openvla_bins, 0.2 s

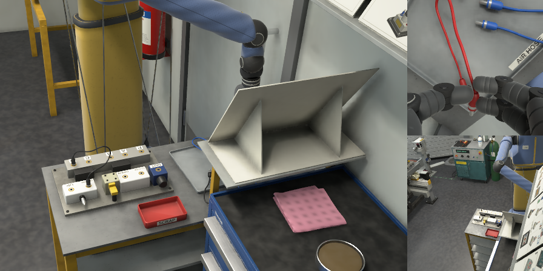R 157 -28 1870, 0 81 59, -90 -26 36, 0, tips 0 -14 159, 15 6 159, -15 12 161. Base. Camera 1116, 6 -82 -57

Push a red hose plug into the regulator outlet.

129 106 115 118 153 127 1 128 129 128 128 128 128 128 127 128 128 128 128
